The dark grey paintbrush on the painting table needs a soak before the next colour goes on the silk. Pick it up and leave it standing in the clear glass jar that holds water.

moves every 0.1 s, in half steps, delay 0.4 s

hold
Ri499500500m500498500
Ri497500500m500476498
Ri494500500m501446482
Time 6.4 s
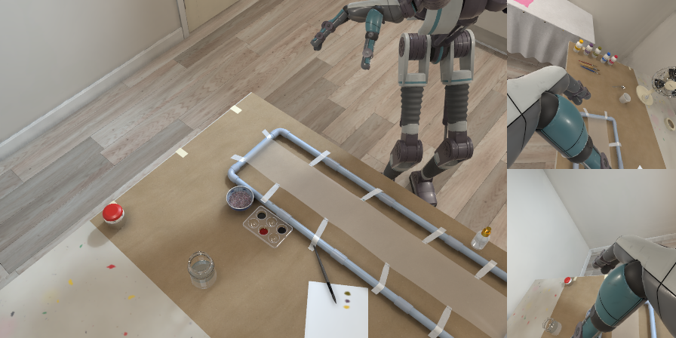C553 R547690480447556436427507567119t521487652i530630654m506630655e536637585 L672717432434551444426468559119t521513652i530370654m506370654e787731472

Ri493500499m502433454
Rm502451448
R500500500m502479463
hold
Rm501498492
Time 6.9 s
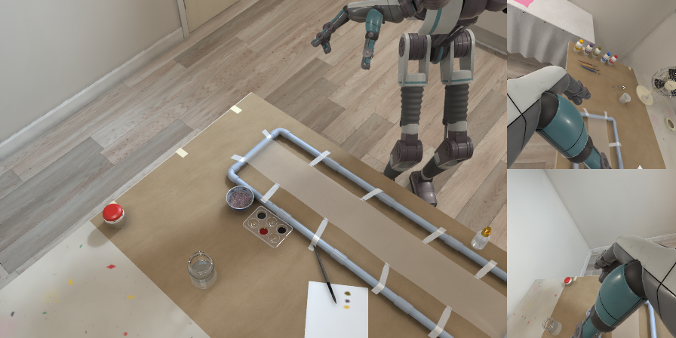C553 R547690480447556436427507567103t521486652i525629653m506589645e536637585 L672717432434551444426469559119t521513652i530370654m506370654e787731472

Ri499499500m500500494
R498506489t500503501i499496500e512486493
R499514471t500507501i500493500e518476476
R498526448502498499500t500510501i500493499e514482450
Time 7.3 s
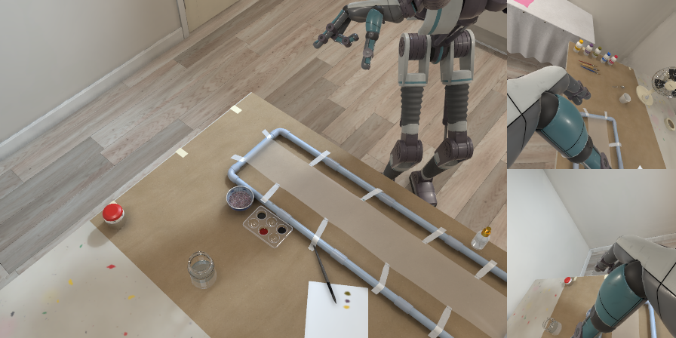C553 R547690480447556436426507567084t521486652i522625654m508555598e536637585 L672717432434551444426469559119t521513652i530370654m506370654e787731472

R497540427507496498500t500511501i500493499
R492554412509492496500t500510500i500493499
R490566405512488495500t500510500i500492500
R490576403514486493500t500511500i500490496
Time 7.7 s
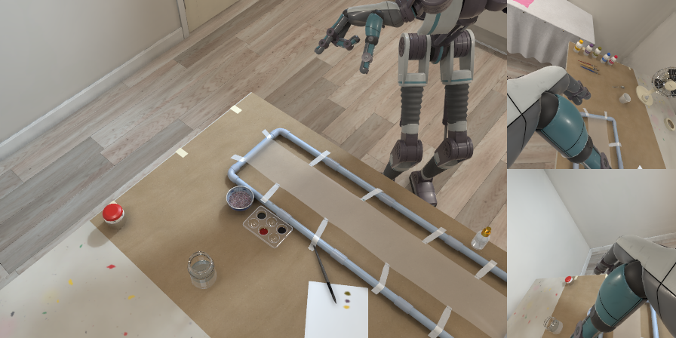C553 R546691476447556436426507567075t522491653i521617656m508555593e538635583 L672717432434551444426469559119t521513652i530370654m506370654e787731472

R494580406514486491500t500510499i501489491
R495584410514486493500t500510493i502490485
R492588412514486493500t502510486i503491484
R491592416514484493500t502510483i502491490
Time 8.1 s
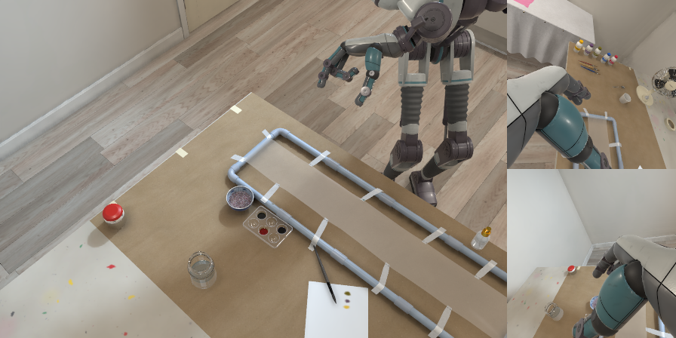C553 R545704458452563438423504564057t522504653i522607655m508555593e538634566 L672717432434551444426469559119t521513652i530370654m506370654e787731472

R493596418514484493500t502506487i502491496
R494598422514486493500t500507492i500497499
R493598424514486493500t500508497i500496500 L500500500
R494600429513486491500t500504501i500499500
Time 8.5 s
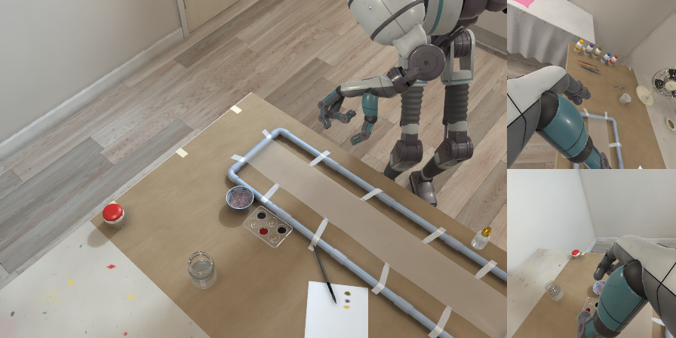C553 R544722439461572442418501557035t523519644i524592637m508555593e539638545 L672717432434551444426469559119t521513652i530370654m506370654e787731472

R494604431513486491500t500501502i501495499m500500498
R493606435514486493500t500500499i500498500m500499500
R495608435514486493500t500504498e507558428
R496608439514486493500i500497499m500499500e499570434
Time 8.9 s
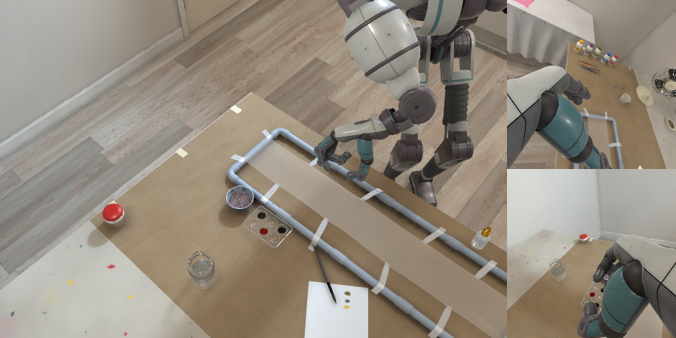C553 R543743423470580447413499549023t524528633i525586635m508555593e541645527 L672717432434551444426469559119t521513652i530370654m506370654e787731472

R495612443514486491500t501508497i502492497m500500496e503570437
R494612447514486493500t500501500i500501500m500501500e508566440
R495610452512486493500t500500501e496582450
R497606460510488494500e494582457
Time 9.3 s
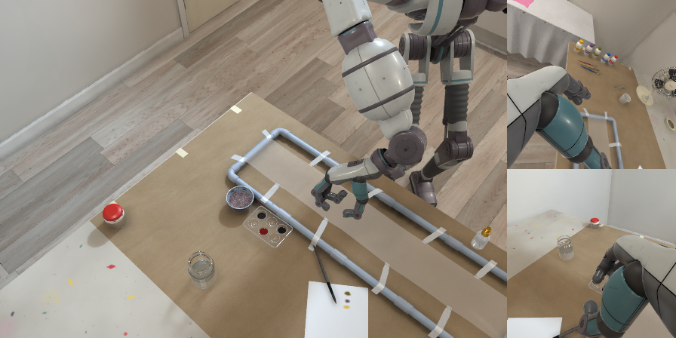C553 R542765409478586454409499541018t524530633i526583635m508554593e543656511 L672717432434551444426469559119t521513652i530370654m506370654e787731472

R495602470m500500501e504572458
R497590477500496498500
R499578485
R500560492e502542482
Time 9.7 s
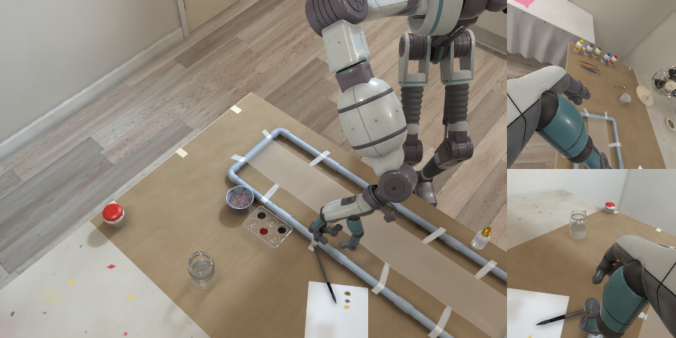C553 R541789399487592463405499532016t524533633i526583635m508555592e544671497 L672717432434551444426469559119t521513652i530370654m506370654e787731472

R501544496e489546493
R500528500e485534503
Re491518502
R500502500
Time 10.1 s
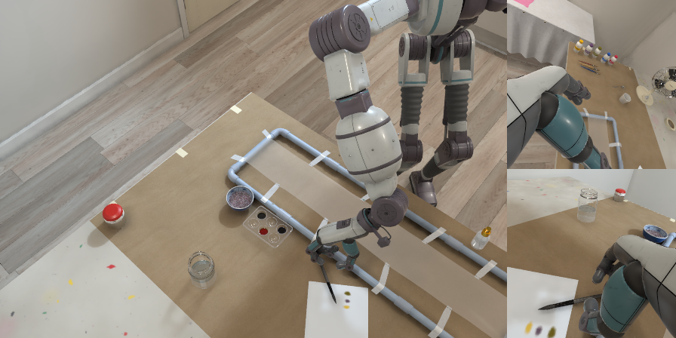C553 R541807395488593464405500530016t524533634i526584635m508555593e547684489 L672717432434551444426469559119t521513652i530370654m506370654e787731472

R500500500
hold
R499502498
R495502495
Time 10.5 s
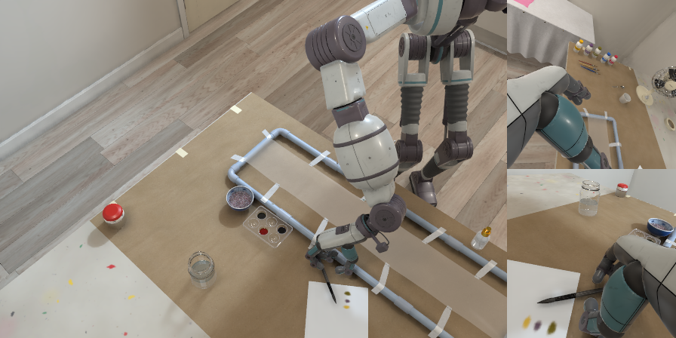C553 R541812394488592464405500530016t524533634i526584635m508555593e545691488 L672717432434551444426469559119t521513652i530370654m506370654e787731472

R496504493500502500500
R496504491
R496506493500502500500
R495508495
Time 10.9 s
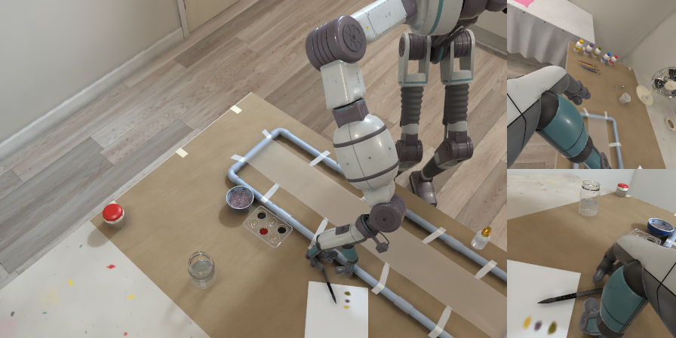C553 R541812394489592463405500530016t524533634i526584635m508555593e545691488 L672717432434551444426469559119t521513652i530370654m506370654e787731472

R495510497
R497510497
R498512500
R498512500
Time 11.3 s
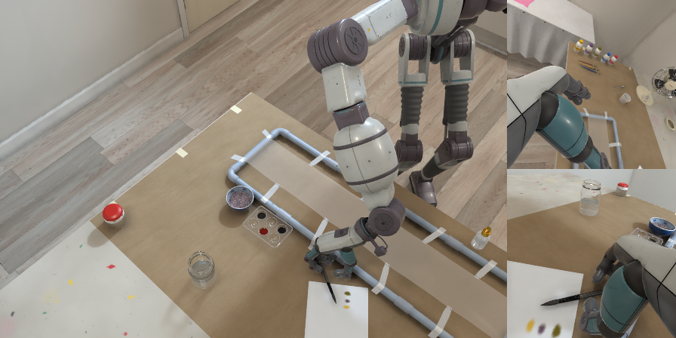C553 R539813392488592464405500531016t524533634i526584635m508555593e546692487 L672717432434551444426468559119t521513652i530370654m506370654e787731472

R498512500
R496510499
R496510499
R496510499
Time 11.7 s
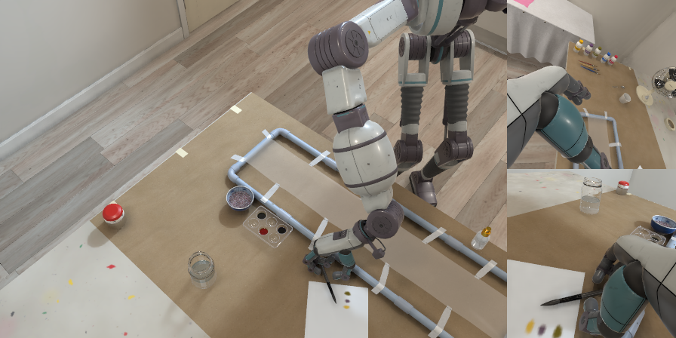C553 R539816392488592464405500531016t524533634i526584635m508555593e546694486 L672717432434551444426469559119t521513652i530370654m506370654e787731472

R498512500
R500500500
hold
R500500500
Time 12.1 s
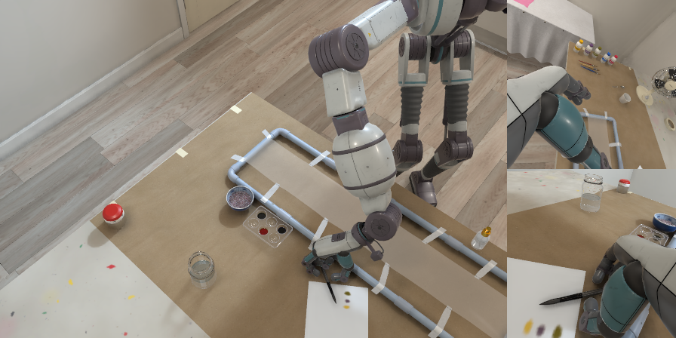C553 R538818392488592464405500531016t524533633i526584635m508555593e547695485 L672717432434551444426469559119t521513652i530370654m506370654e787731472

hold
hold
hold
R495500503t499503500i500498500
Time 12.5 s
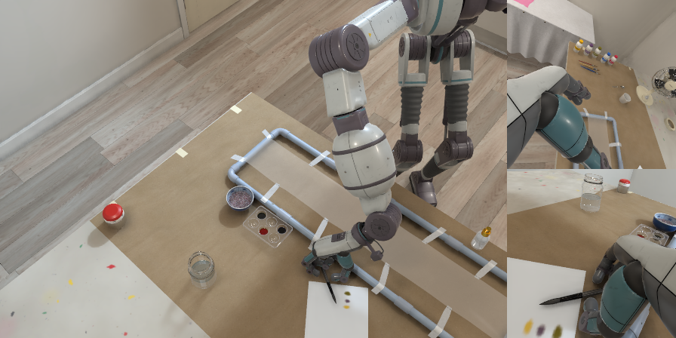C553 R538818392488592464405500531016t525533633i526584635m508555593e547695485 L672717432434551444426469559119t521513652i530370654m506370654e787731472

R489500510t499505500i500495500
R481498518t500505500
R476498521i500495500
R474500523i500495500
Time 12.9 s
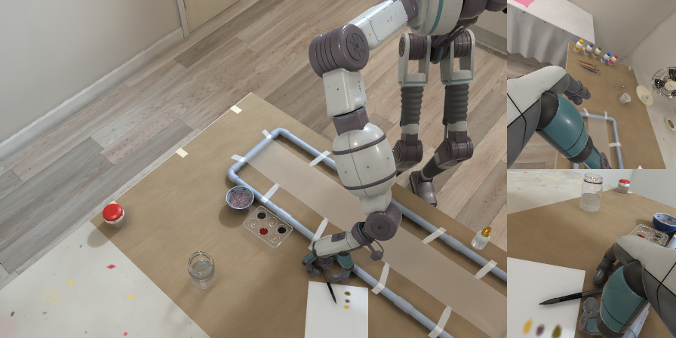C553 R538818392488592464405500531016t524533633i526584635m508555593e547695485 L672717432434551444426469559119t521513652i530370654m506370654e787731472

R476500523i501495500
R479500520t500501500i501495500
R485500513t500503500i501495500
R492502506t500504500i500495500
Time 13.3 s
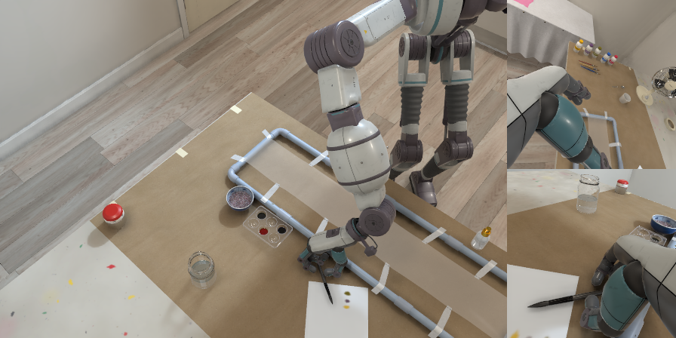C553 R534818395488592464405500531008t524538633i526578635m508554593e544694488 L672717432434551444426468559119t521513652i530370654m506370654e787731472

R498504501t500504500i500495500
Rt500504500i500495500
Rt500504500i501495500
Rt500504500
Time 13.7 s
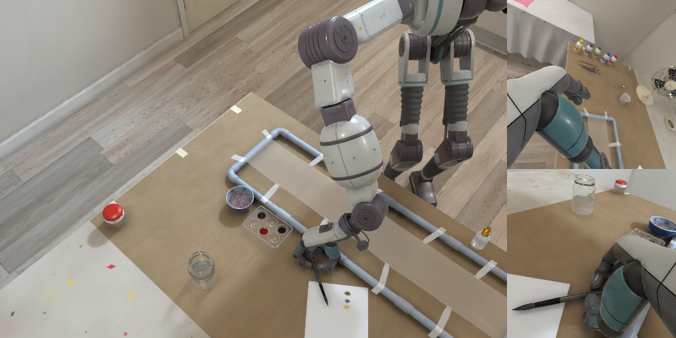C553 R530818399488592464405500531003t524540634i527572635m508554593e541694491 L672717432434551444426469559119t521513652i530370654m506370654e787731472

Rt500500499i500499499
Rt500502498i500497498m500500498
Rt500503498i501496497m500499496
R499498496t500505498i501495498
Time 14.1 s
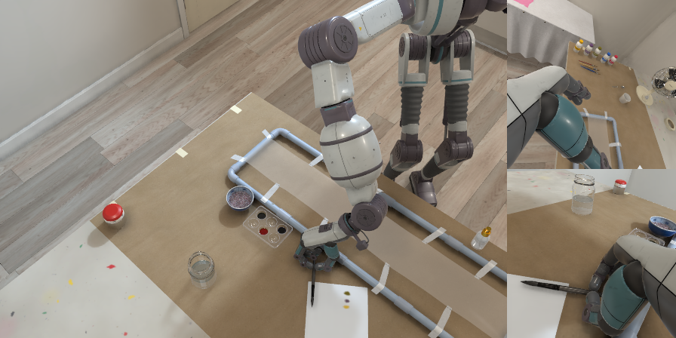C553 R530818399488592464405500531000t525544633i528567636m508554593e540694491 L672717432434551444426468559119t521513652i530370654m506370654e787731472

R498492493t500503499i501497499m500500496
R498482489m500500496
R498474491m500500496
R500462492m500500496
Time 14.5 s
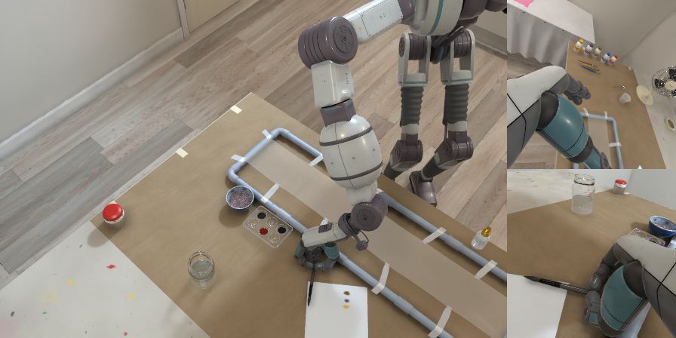C553 R530818399488592464405500531000t525544633i528566635m509554590e540694491 L672717432434551444426469559119t521513652i530370654m506370654e787731472

R499452496e490482516
R499448496i500497498m500501497
R499458498
R499474498
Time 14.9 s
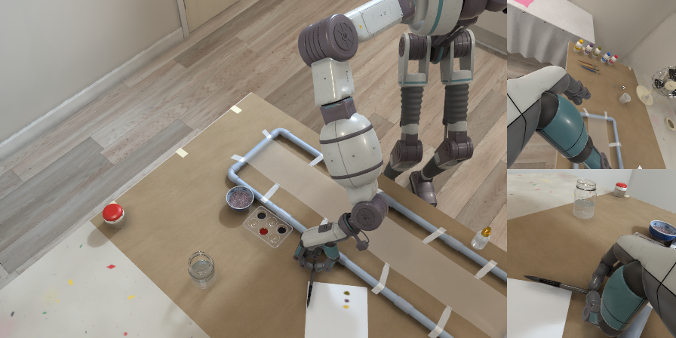C553 R530814397488592464405500531000t525544633i528566636m509554585e541692492 L672717432434551444426468559119t521513652i530370654m506370654e787731472

hold
hold
hold
R494480499502498500500
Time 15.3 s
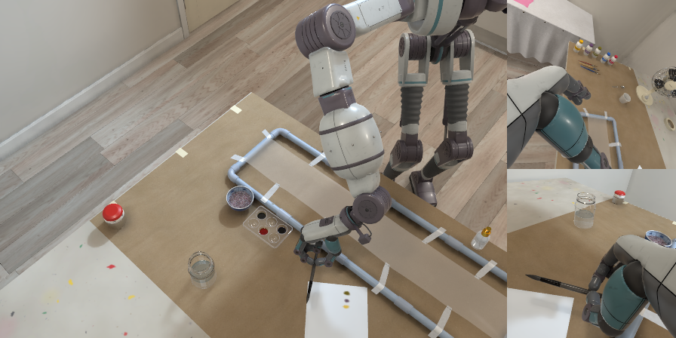C553 R530804397488592463405500531000t525544633i528566635m509555582e539688495 L672717432434551444426469559119t521513652i530370654m506370654e787731472

R486456499507496504500
R473434500517490508500
R463426499528484511500
R451420497536480515500
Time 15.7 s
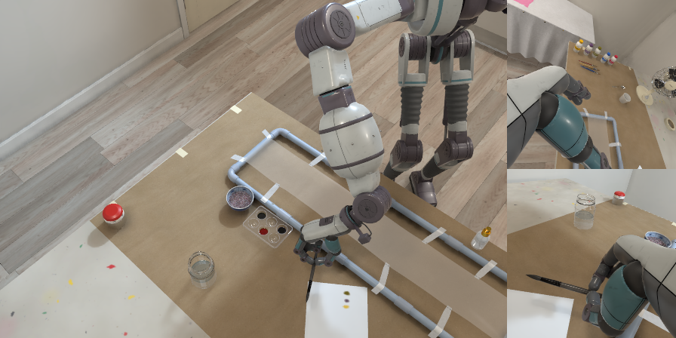C553 R529804397488592464405500531000t525544633i528566635m509555582e539687495 L672717432434551444426468559119t521513652i530370654m506370654e787731472

R443420497541476516500t501504499i501496498m500500499e512468503
R433424498543474518500m500501498
R424428498543474518500t501505498i501495497
R420432497543476518500t500506498i501494497m500501498
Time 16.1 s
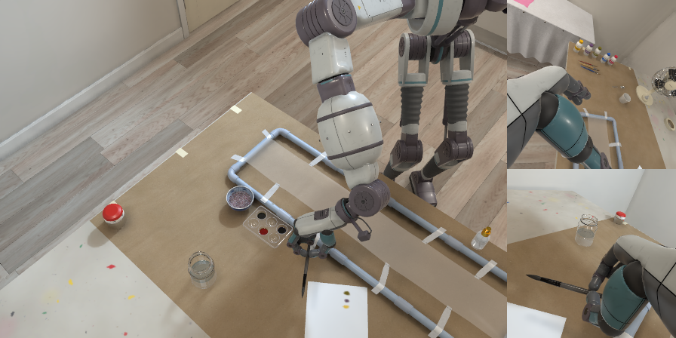C553 R523790397485596477403490522000t524544633i528566635m509555582e539681498 L672717432434551444426469559119t521513652i530370654m506370654e787731472

R418434499543476518500t500506497i501493496
R416442500543474518500
R411448501543474518500e508498494
R407456502543474518500
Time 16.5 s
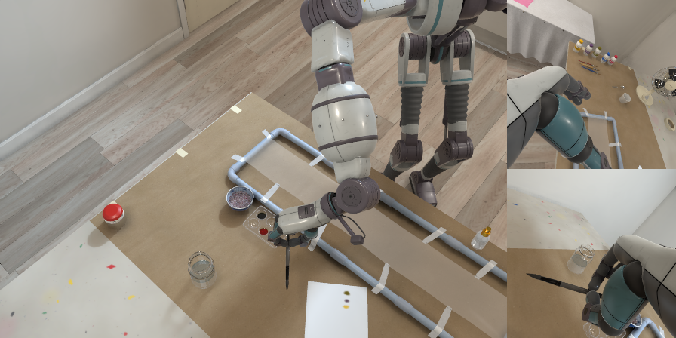C553 R508775398475597503403475499000t525545633i528566636m509556580e542675498 L672717432434551444426469559119t521513652i530370654m506370654e787731472

R407462502543474518500
R409470503543474518500
R411478503541474518500
R419488505539474518500
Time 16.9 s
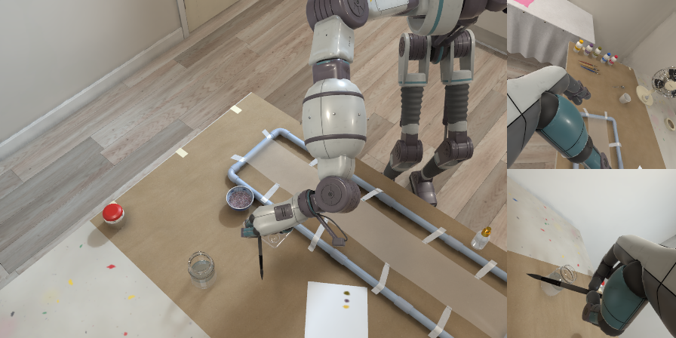C553 R489762399461588528409468473000t525545633i528566636m509556579e545672496 L672717432434551444426469559119t521513652i530370654m506370654e787731472

R425494505535476517500
R431500504528482513500
R436506503518486510500e488528497
R448508504509492506500
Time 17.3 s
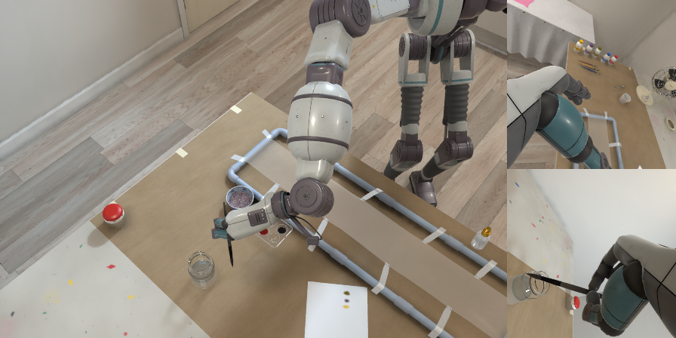C553 R470755401445571545420471448000t524545633i528566636m509556579e546675493 L672717432434551444426468559119t521513652i530370654m506370654e787731472

R460510505503496503500
R479506503
R494504501t500504499i501495497
Rt500502499i500497498
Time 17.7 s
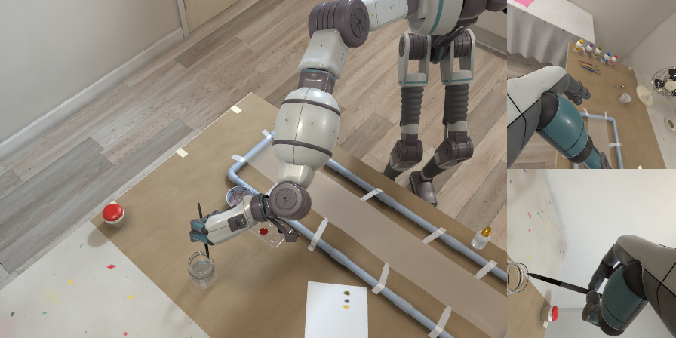C553 R455754402435557550429476434000t525545633i528566636m509556579e546679491 L672717432434551444426468559119t521513652i530370654m506370654e787731472

Ri501497498m500499501
R500500500m500499502
hold
R499510504
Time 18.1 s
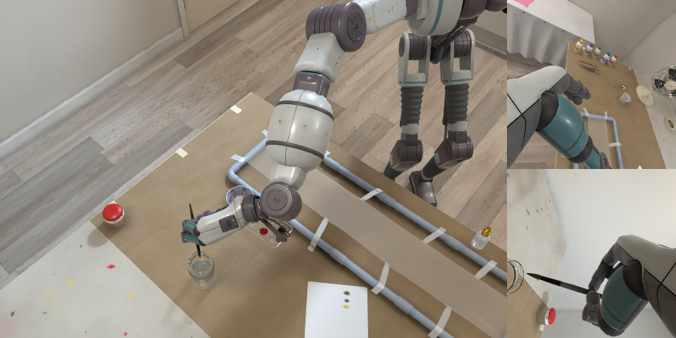C553 R451755403434556550429476433000t524545633i528566636m509556579e545682491 L672717432434551444426469559119t521513652i530370654m506370654e787731472

R498528508
R496548507500498498500
R497564497
R498572489500498498500
